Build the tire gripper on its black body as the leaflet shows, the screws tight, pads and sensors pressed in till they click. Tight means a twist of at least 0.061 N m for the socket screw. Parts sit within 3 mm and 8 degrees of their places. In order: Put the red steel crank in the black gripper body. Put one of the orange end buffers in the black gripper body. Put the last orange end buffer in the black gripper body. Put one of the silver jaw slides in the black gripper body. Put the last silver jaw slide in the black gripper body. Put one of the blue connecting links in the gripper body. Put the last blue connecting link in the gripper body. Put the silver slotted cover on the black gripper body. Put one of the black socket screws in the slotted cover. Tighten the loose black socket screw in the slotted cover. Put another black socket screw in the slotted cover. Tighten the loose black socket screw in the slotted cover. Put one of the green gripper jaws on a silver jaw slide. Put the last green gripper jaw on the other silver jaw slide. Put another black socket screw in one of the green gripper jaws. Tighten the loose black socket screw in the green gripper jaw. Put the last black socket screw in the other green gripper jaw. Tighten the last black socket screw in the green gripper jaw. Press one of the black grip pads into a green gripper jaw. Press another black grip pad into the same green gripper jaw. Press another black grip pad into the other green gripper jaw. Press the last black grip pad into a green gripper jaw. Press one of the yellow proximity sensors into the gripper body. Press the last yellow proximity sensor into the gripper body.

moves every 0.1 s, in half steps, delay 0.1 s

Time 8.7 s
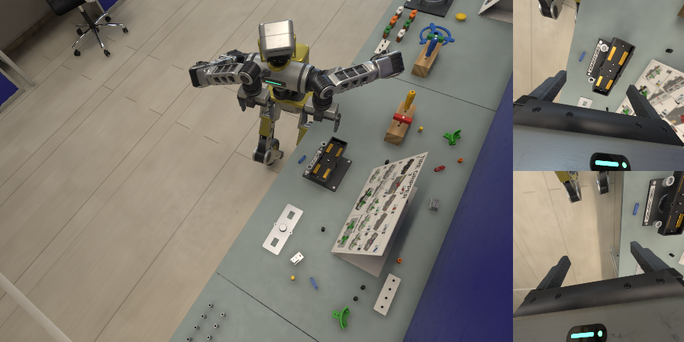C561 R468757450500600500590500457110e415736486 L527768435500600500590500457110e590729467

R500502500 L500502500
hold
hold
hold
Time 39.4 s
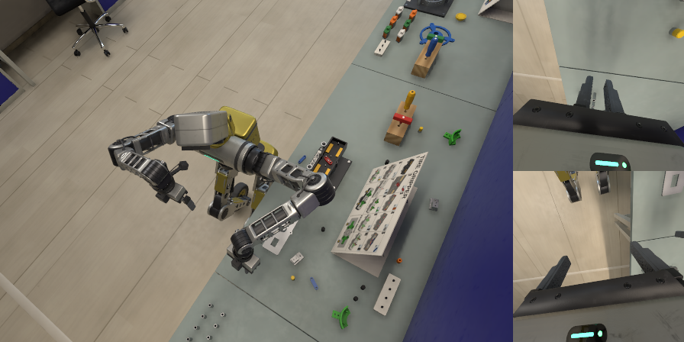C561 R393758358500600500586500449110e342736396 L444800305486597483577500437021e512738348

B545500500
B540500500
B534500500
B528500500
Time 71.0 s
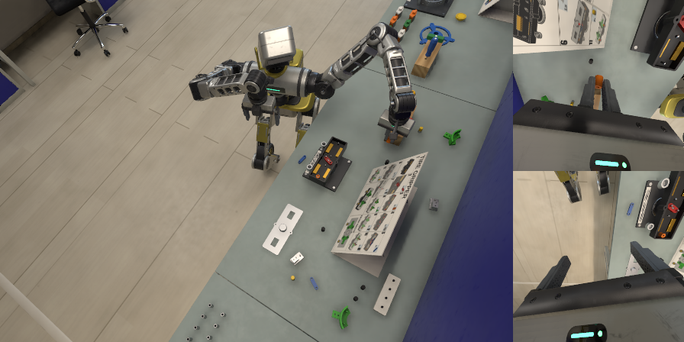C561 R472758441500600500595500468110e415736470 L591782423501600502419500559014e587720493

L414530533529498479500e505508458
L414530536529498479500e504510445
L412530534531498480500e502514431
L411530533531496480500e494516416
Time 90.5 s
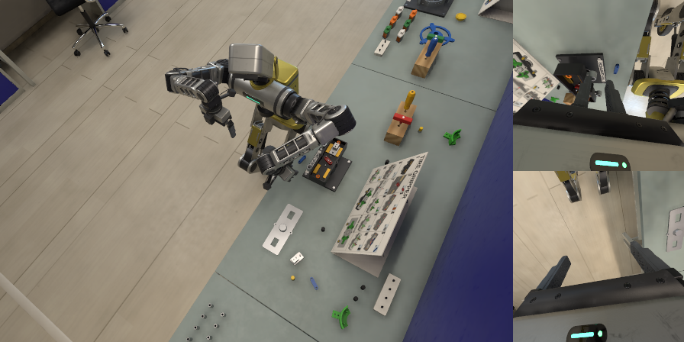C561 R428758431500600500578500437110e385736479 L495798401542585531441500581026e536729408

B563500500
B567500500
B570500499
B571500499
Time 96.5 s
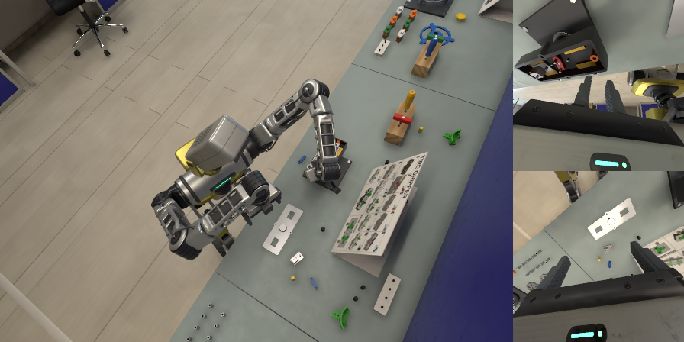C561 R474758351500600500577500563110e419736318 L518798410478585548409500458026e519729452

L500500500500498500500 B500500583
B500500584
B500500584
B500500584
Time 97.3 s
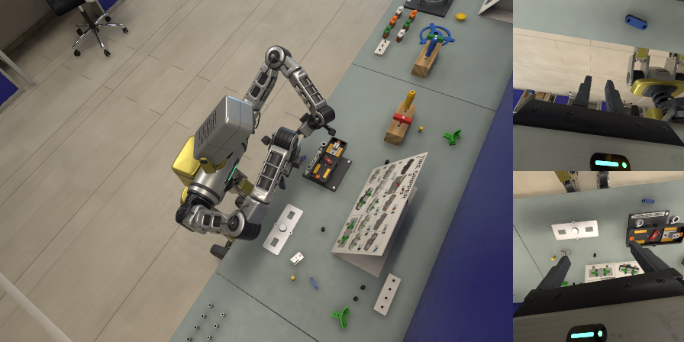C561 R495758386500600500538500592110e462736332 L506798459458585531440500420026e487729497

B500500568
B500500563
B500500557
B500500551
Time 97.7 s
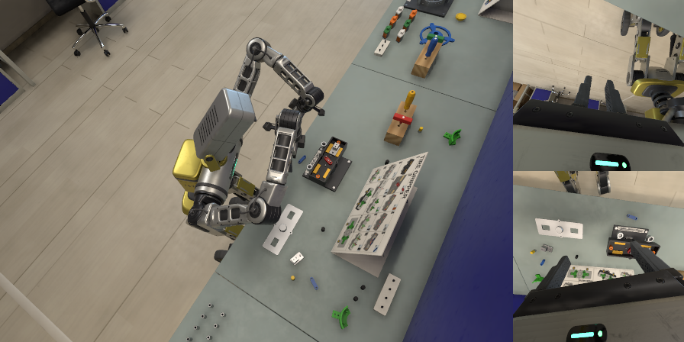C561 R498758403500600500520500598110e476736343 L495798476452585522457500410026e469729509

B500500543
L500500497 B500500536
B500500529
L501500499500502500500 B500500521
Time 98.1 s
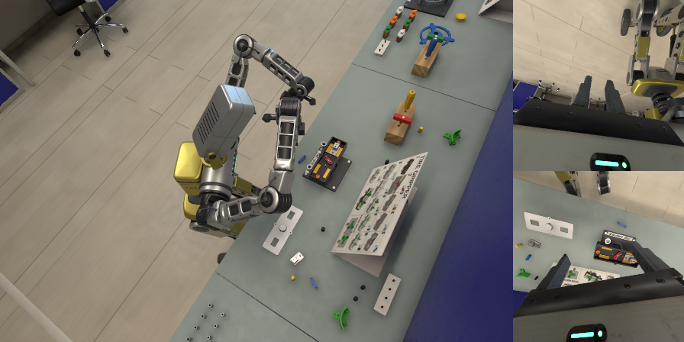C561 R499758412500600500509500600110e483736350 L487798485450585517467500406026e458729515

B500500512
R500500497
hold
hold
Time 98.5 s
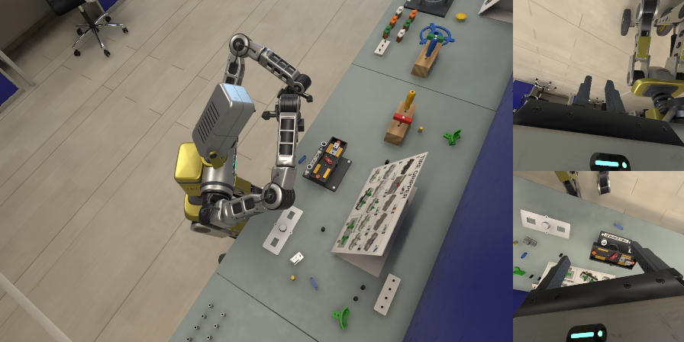C561 R499758414500600500507500600110e484736351 L485798486450585516468500405026e456729516

hold
R500504494500504500460
R499522463499526499460e488488451
R496542430500552497460e469476409
R494552413500564497468e455472395
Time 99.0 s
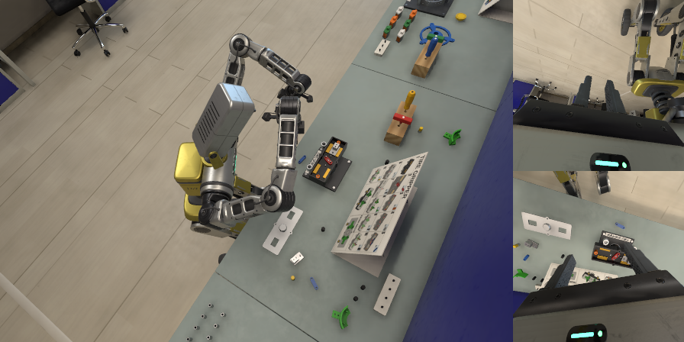C561 R499761409501600499520501598070e481734341 L485798486450585516468499405026e456729516

R495554412499566499500e457488403
R497554414499566499500e466504412
R497554414499564499500e468516418
R495552412499564499500
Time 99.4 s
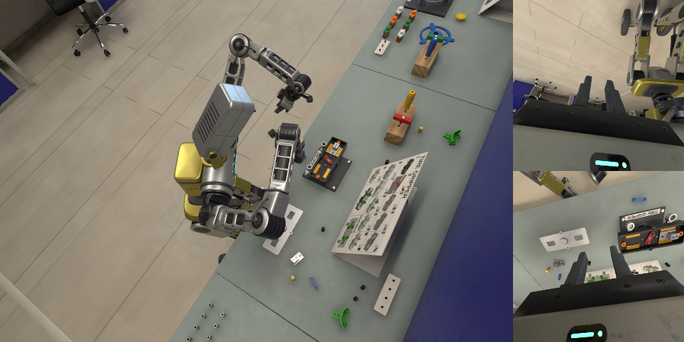C561 R498773390502600498564500577042e473734322 L485798486450585516468499405026e456729516

R494552413499566499500
R494554413496566498500
R494554413496564498500
R494552413497564500500e455528439
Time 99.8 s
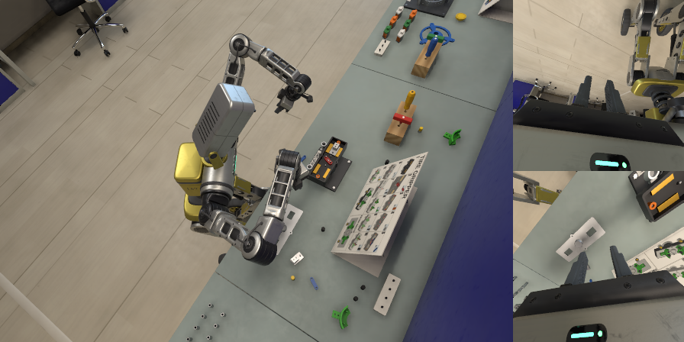C561 R496785371502600496592500539042e465740306 L485798486450585516468499405026e456729516

R495552412497566500500e453530443
R495552412497566500500e453536446
R494554413496564501500
R492554415496564501500
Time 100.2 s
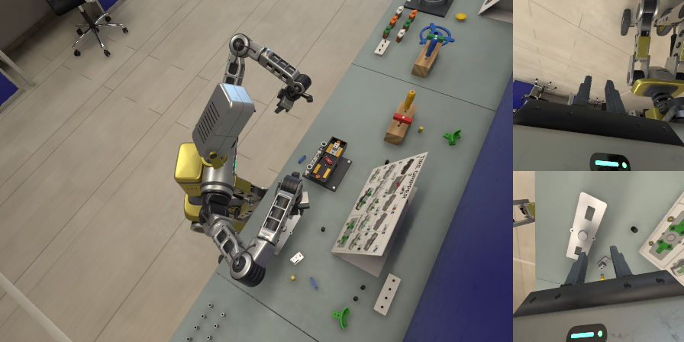C561 R495796352499600494600500491042e455748294 L485798486450585516468499405026e456729516

R492554415496564501500
R494554413497564500500
R494554416496564501500
R493552425497558503500
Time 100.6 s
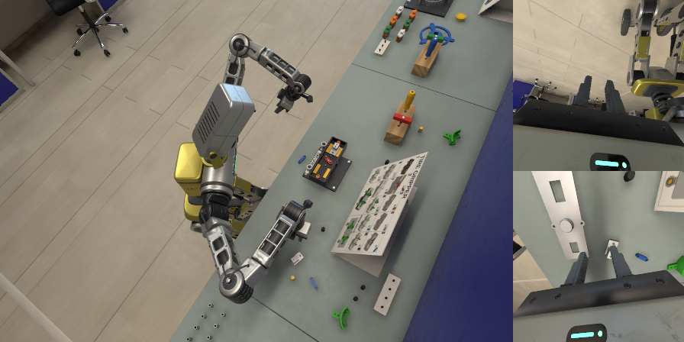C561 R494808334495600493584500446042e445759286 L485798486450585516468499405026e456729516

R494546437499548501500
R496536457499534501500
R500526476497520500500
R500514489
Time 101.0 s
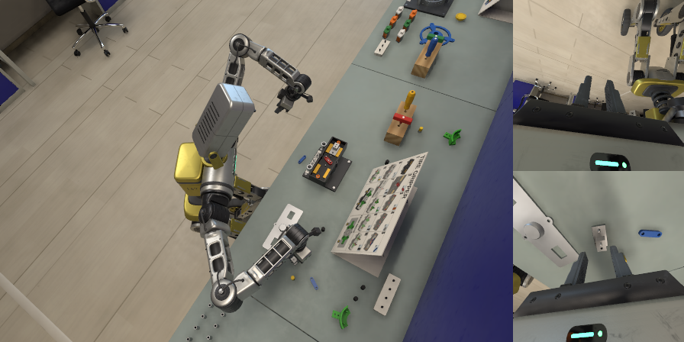C561 R492817322492599494563501422042e439765283 L485798486450585516468500405026e456729516

hold
hold
hold
hold
R500514503
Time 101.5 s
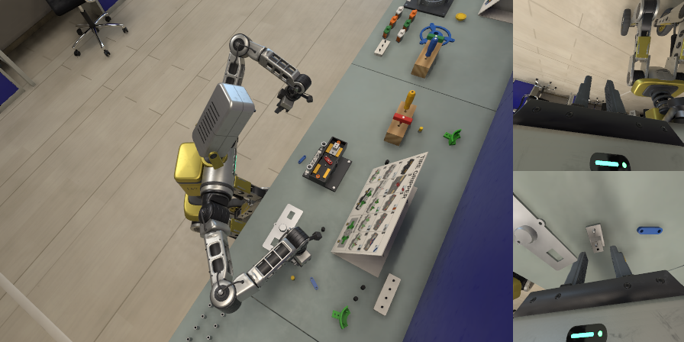C561 R492818321492599493561500421042e439765282 L485798486450585516468500405026e456729516

R501528504
R503536503501500501500
R501534501
R500526500
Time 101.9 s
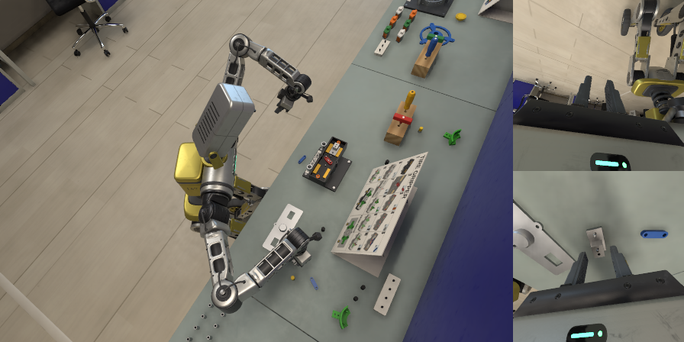C561 R493824322491599494561501421042e440767282 L485798486450585516468500405026e456729516

R500516500
R500508500
hold
hold
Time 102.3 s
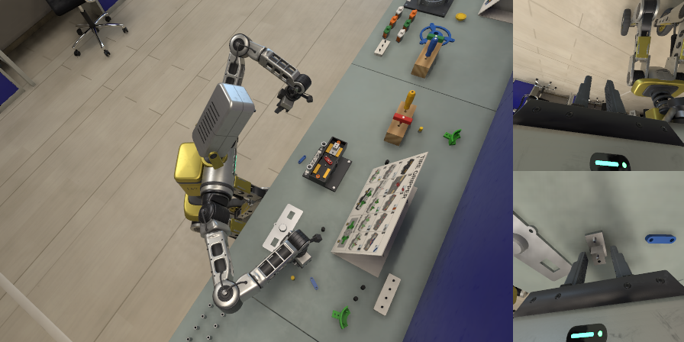C561 R493827322491599494561501421042e440767282 L485798486450585516468500405026e456729516

R500500500500500500460
R500500500500500500460
R500500500500500500473
hold
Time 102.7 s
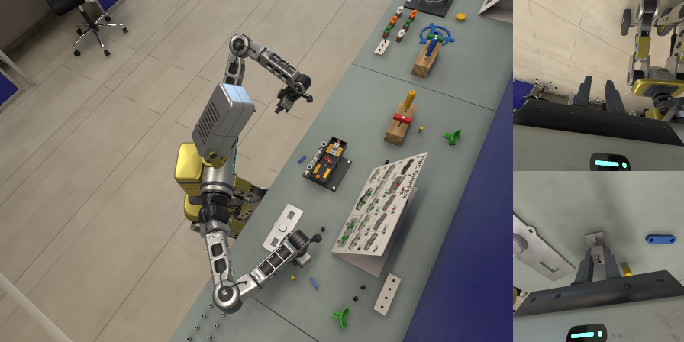C561 R493827322491599494561501421020e440767282 L485798486450585516468500405026e456729516

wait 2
R500484500
R501464504
R510436526500496500500
R519416548500492500500e537448520
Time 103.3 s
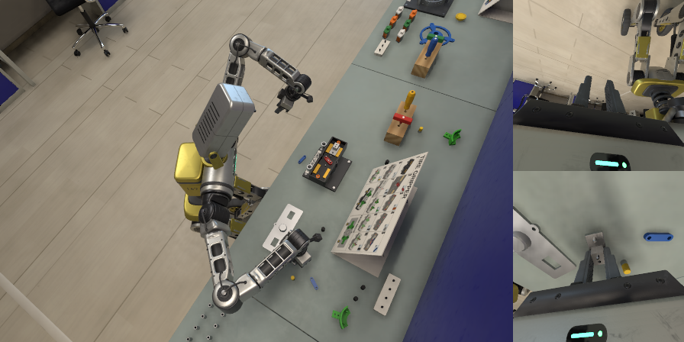C561 R493822323491599494561501421020e441765283 L485798486450585516468500405026e456729516

R526410563500490500500
R530416571500490500500
R532424579500490500500
R533432586500490500500
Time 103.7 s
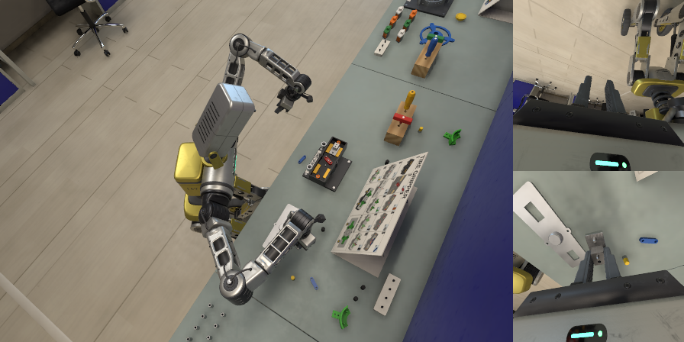C561 R499804336492599493567501426020e453752291 L485798486450585516468500405026e456729516

R536446592500490500500
R538458595501490499500e563452572
R541474601501490499500e562458579
R541484604501492499500
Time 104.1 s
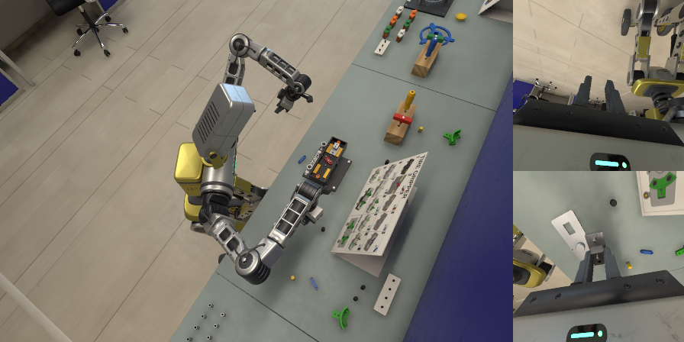C561 R507793356492599493573501431020e467742307 L485798486450585516468500405026e456729516

R541494607500492500500
R541498607501490499500
R542500605501490499500
R542500605501490499500
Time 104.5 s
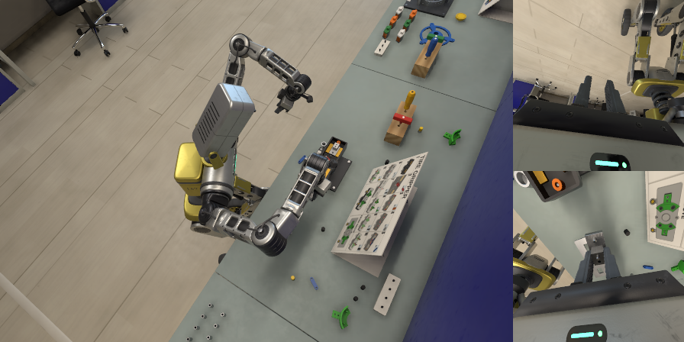C561 R515792379493599492577501436020e480739326 L485798486450585516468500405026e456729516

R542508605500490500500e539504605
R541520601500490497500
R533536581500490497500
R524550556501492499500
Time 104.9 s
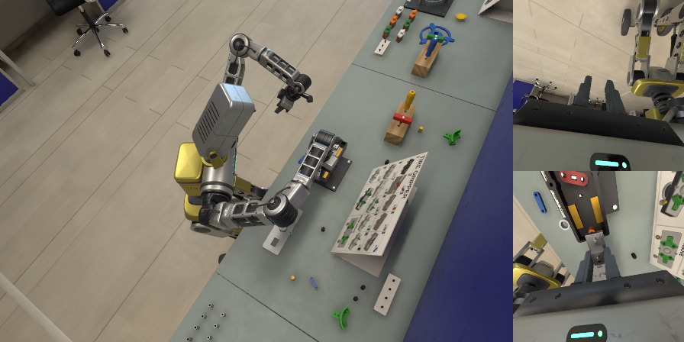C561 R524795401493599492582500442020e488742348 L485798486450585516468500405026e456729516

R514550528
R507538510500498500500
R501520499
hold
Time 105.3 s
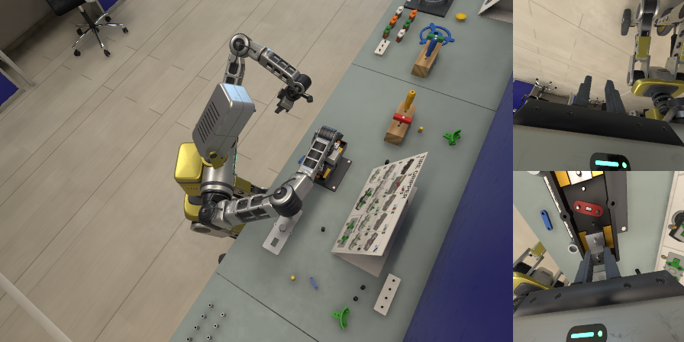C561 R526804407494599492583501445020e490747351 L485798486450585516468500405026e456729516

hold
R500498500
hold
hold
R500498500
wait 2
R500500500500500497500
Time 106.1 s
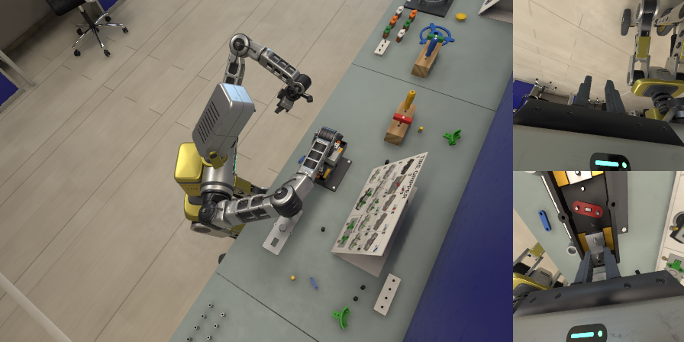C561 R526805407494599491583501445020e490747351 L485798486450585516468500405026e456729516

R500504500
R500506500
R500508500
R500510500
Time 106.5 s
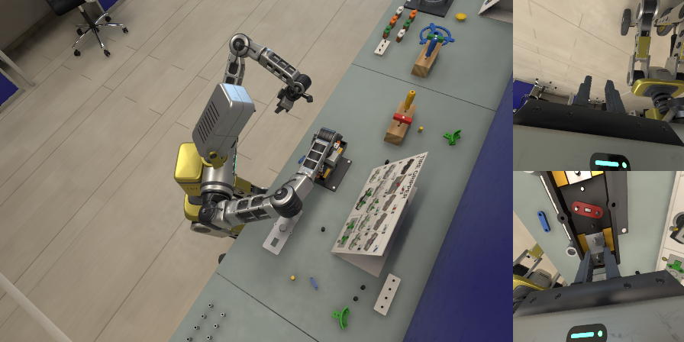C561 R526806407495599492583500445020e490747351 L485798486450585516468500405026e456729516

R500510500
R500506500
hold
hold
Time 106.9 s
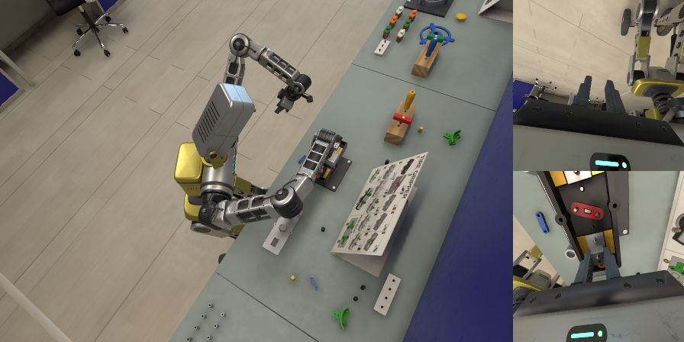C561 R526808407495600492583500445020e491748351 L485798486450585516468500405026e456729516

R500504500
R500508500
hold
hold
R500502500501500499514
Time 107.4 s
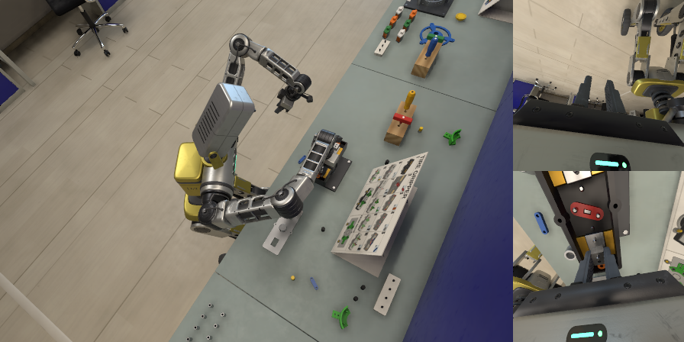C561 R526808407495600492583500445020e491748351 L485798486450585516468500405026e456729516

R500502500501500499506
R500502500500500500500
hold
hold
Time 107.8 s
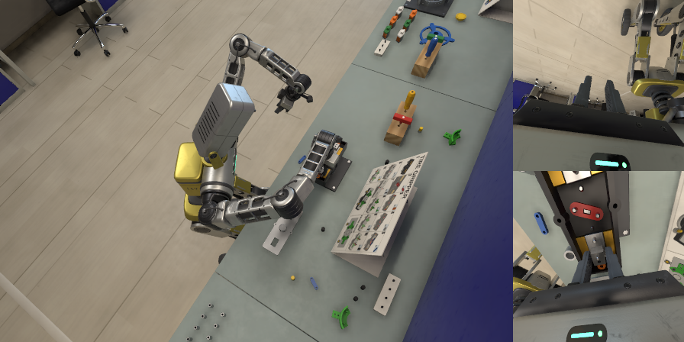C561 R526809407495600492583500445026e491748350 L485798486450585516468500405026e456729516

hold
R500484500
R500466500
R500458500
R497460506500500500506
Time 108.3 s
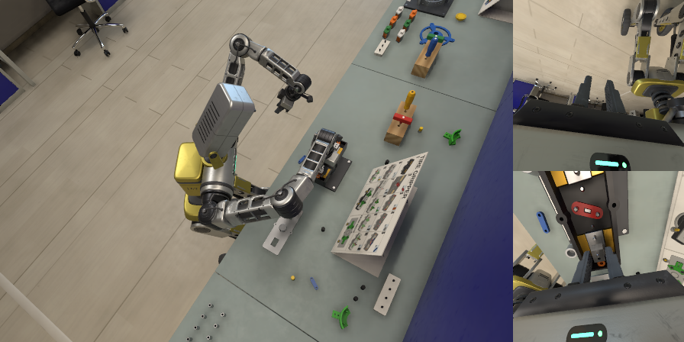C561 R526804407495600492583500445026e490746351 L485798486450585516468500405026e456729516

R482462528501504499500
R468468554503508497500
R456490570503510497500
R454516574504510499500e494492544
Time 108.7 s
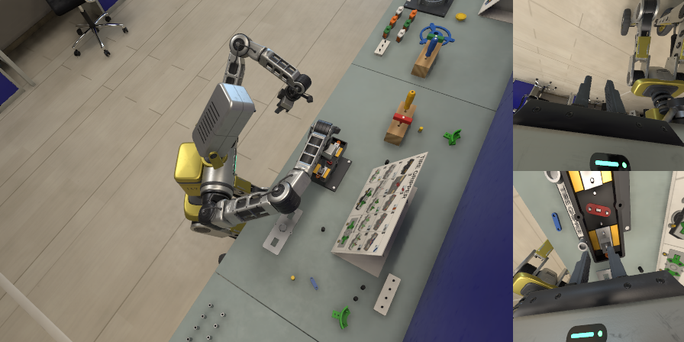C561 R522797415496600493581499441032e488743356 L485798486450585516468500405026e456729516

R459542568506510497500e498502537
R466560558504512496500
R472576547504512496500
R476580541506510497500
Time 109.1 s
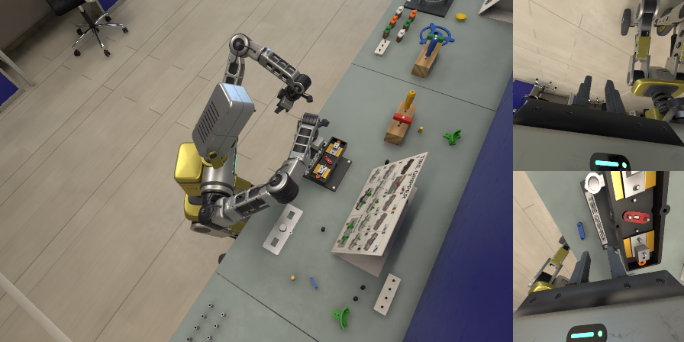C561 R513807428498600497576499435032e489745364 L485798486450585516468500405026e456729516

R480576532506510497500
R485566525503508497500
R491550517503506497500
R495532510
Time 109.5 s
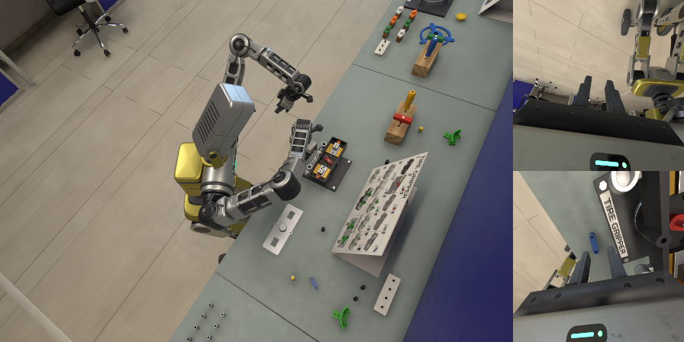C561 R509822435500600499572500430032e491751368 L485798486450585516468500405026e456729516

R498516504
hold
hold
hold
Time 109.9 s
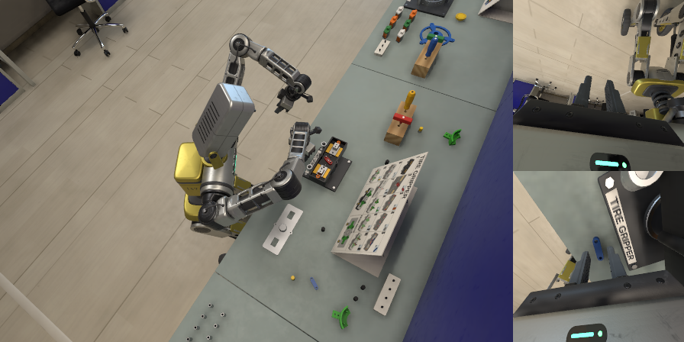C561 R509825436500600500571500429032e491752368 L485798486450585516468500405026e456729516

hold
R500514500
R500526500500498500500
R499526501
R500518500
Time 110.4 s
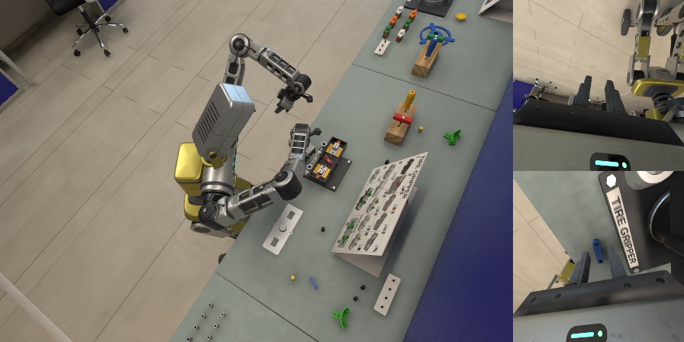C561 R509829436500600500571500430032e492754369 L485798486450585516468500405026e456729516

hold
hold
hold
R500500500500500500468
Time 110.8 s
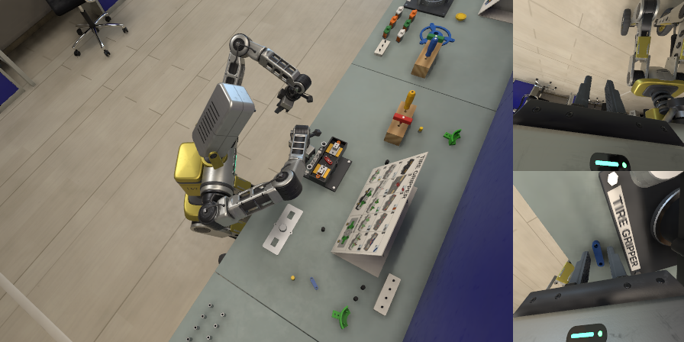C561 R509830436500600500571500430032e492754369 L485798486450585516468500405026e456729516

hold
hold
hold
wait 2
R500484500
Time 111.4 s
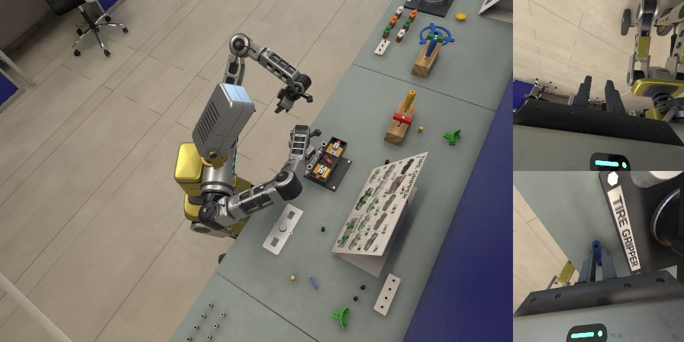C561 R509830436500600500571500430012e492754369 L485798486450585516468500405026e456729516

R501466499
R509440492500504500500
R518420484500508500500
R528412477499510501500
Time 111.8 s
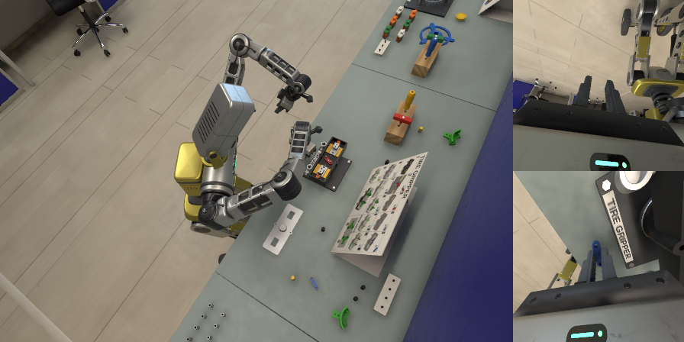C561 R511819434500600500569500428012e490749366 L485798486450585516468500405026e456729516

R534414472499512501500
R541422468500512500500
R550432460500512500500
R559452452500510500500
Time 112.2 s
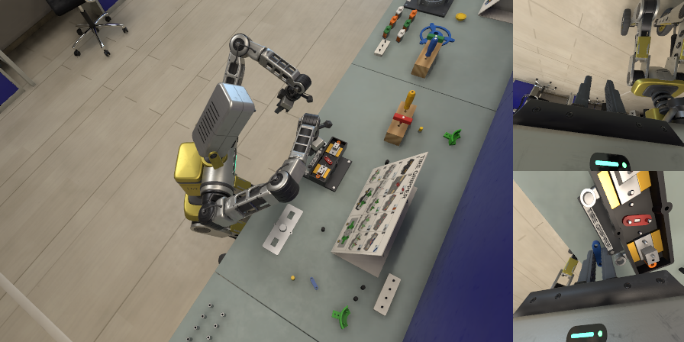C561 R521801426500600500562500422012e488744362 L485798486450585516468500405026e456729516

R565474446500510500500
R562500449499510499500
R551520458499510499500
R531530474
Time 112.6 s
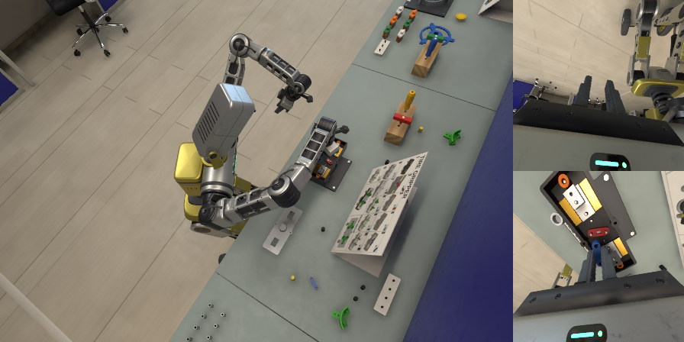C561 R532801417500600500557500418012e490746358 L485798486450585516468500405026e456729516

R512528489
R503516497
hold
hold
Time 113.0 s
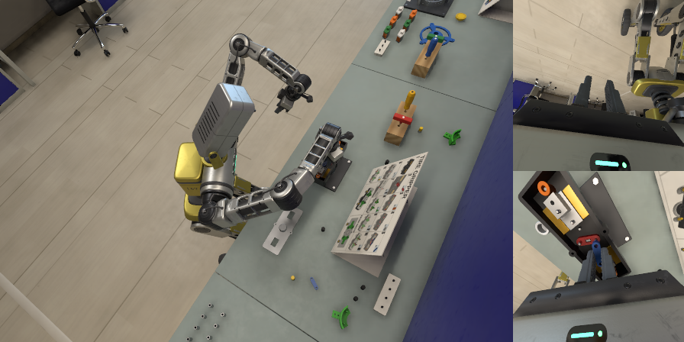C561 R534804415500600500556500417012e491748357 L485798486450585516468500405026e456729516

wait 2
R500502503
R501504501
R501508501
R500508500
R500508500
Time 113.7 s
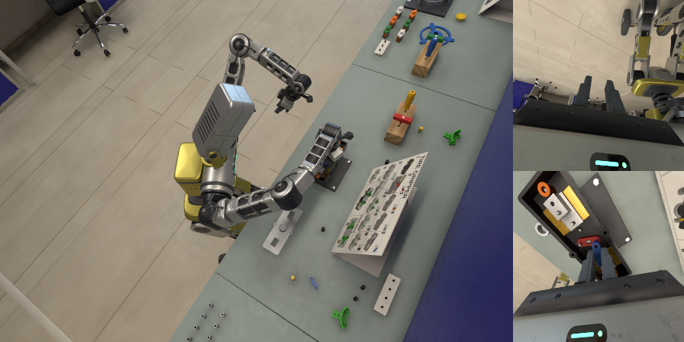C561 R534805415500600500556500417012e491748358 L485798486450585516468500405026e456729516

R500508500
R500510500
R500510500
hold
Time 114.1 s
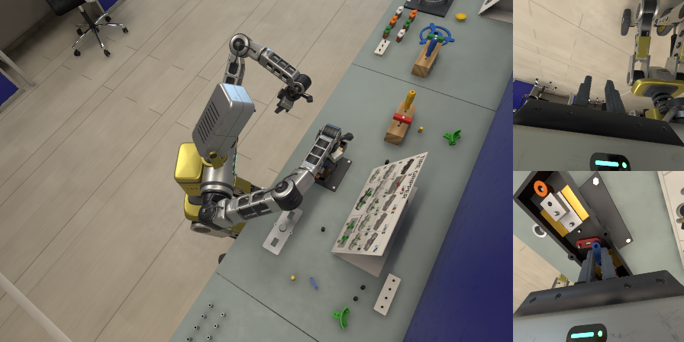C561 R534807415500600500556500417012e491749357 L485798486450585516468500405026e456729516

hold
hold
R500506500
R500512500e499498501
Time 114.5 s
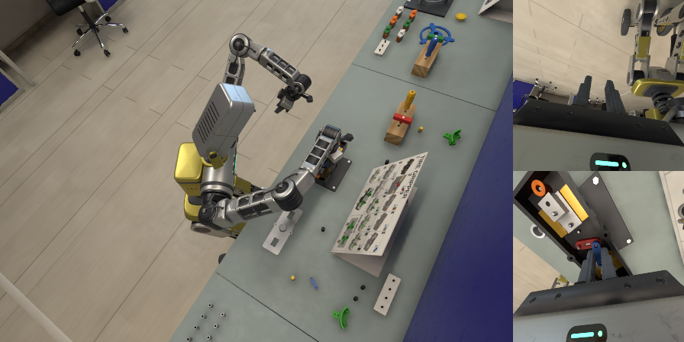C561 R534808415500600500556500417012e491749357 L485798486450585516468500405026e456729516

R500512500
hold
hold
R499504501500500500514
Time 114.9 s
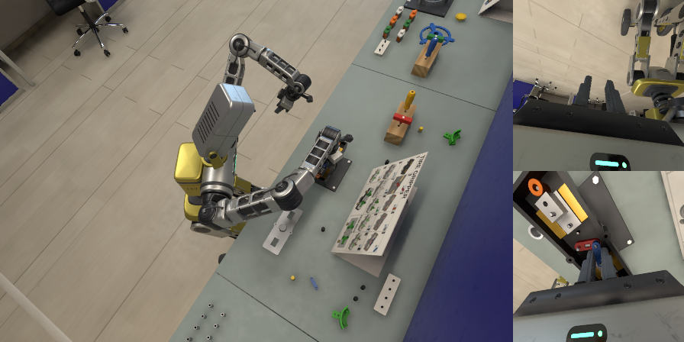C561 R534809415500600500556500417012e491749358 L485798486450585516468500405026e456729516

R499504501500500500506
R500502500
hold
hold
hold
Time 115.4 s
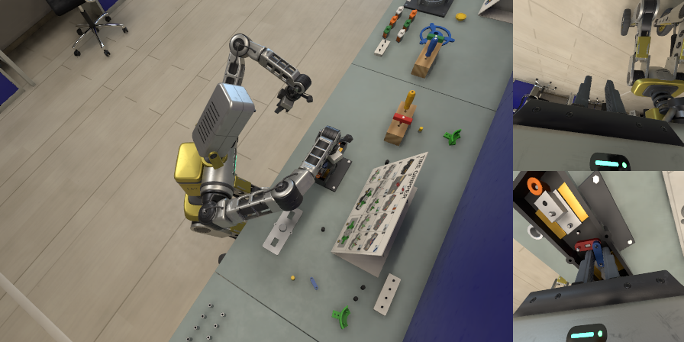C561 R534810415500600500556500417018e491749358 L485798486450585516468500405026e456729516

hold
R500476500
R499450496500502500514
R495430477500514500500
R491430451500526500500
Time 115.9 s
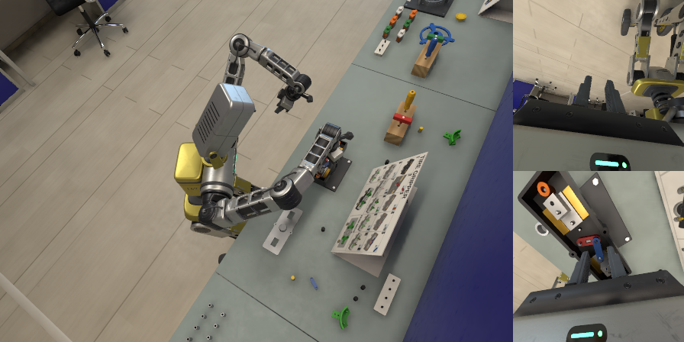C561 R534801414500600500553500415032e490745356 L485798486450585516468500405026e456729516

R485450424500534500500
R481474406500538503500
R479490397500540503500
R479496397500540500500
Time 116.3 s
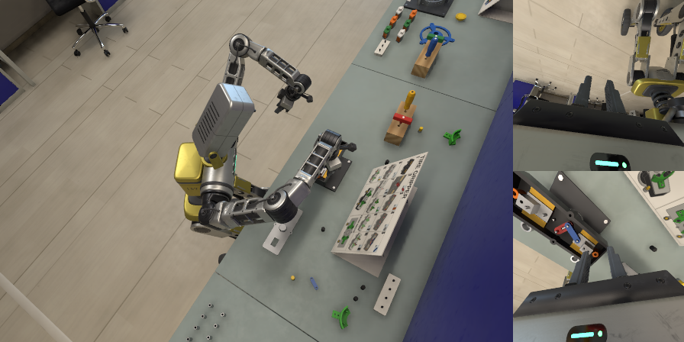C561 R530794395500600500528500404032e484739339 L485798486450585516468499405026e456729516

R479500397500540500500e460484415
R479500397499540501500
R478500396499540501500
R478500396499540501500
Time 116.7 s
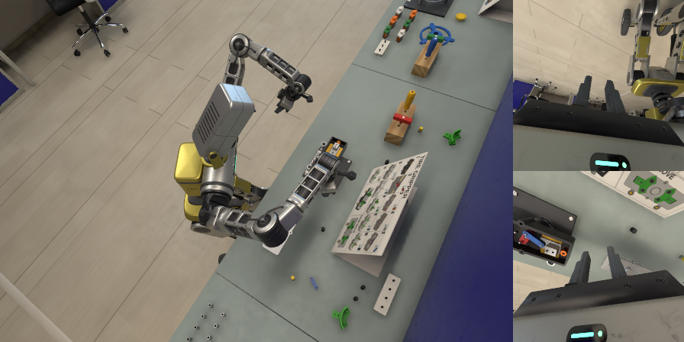C561 R525793373500600500499500400032e475737321 L485798486450585516468499405026e456729516

R479500397499540501500
R479500397500540500500
R479502397500540500500
R479502397499538501500e446512444
